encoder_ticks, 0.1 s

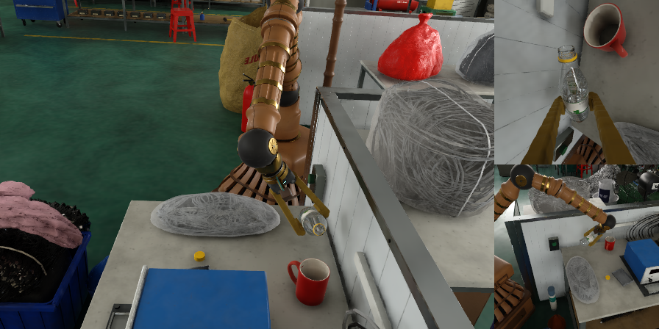R joints -34 42 84 31 76 136, 662 630 876, -53 25 -81, 73 -35 -58, 63. Camera 1471 1098 1587, -64 -58 -51, -69 72 5
1659,2530,3000,2401,2915,3599,63

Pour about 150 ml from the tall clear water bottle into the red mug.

1651,2542,2971,2373,2936,3680,48
